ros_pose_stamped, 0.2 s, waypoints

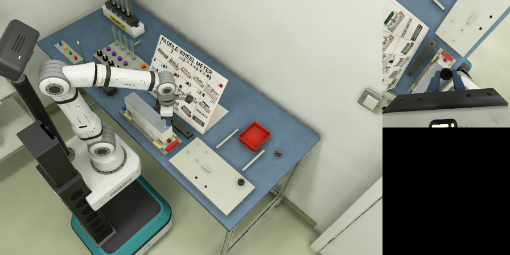R 306 -159 190, 0 -2 -100, -72 -70 1, 29. Base. Camera -207 -819 1356, 39 40 -83, 72 -69 0
pose: {position: {x: 0.3060, y: -0.1589, z: 0.1899}, orientation: {x: 0.921, y: -0.390, z: 0.004, w: 0.008}}
gripper: {position: 0.0287}
base: {forward: 0.0000, left: 0.0000, turn_left: 0.000}

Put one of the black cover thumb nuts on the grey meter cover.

pose: {position: {x: 0.3020, y: -0.1276, z: 0.1834}, orientation: {x: 0.937, y: -0.349, z: 0.001, w: 0.002}}
gripper: {position: 0.0202}
base: {forward: 0.0000, left: 0.0001, turn_left: 0.000}
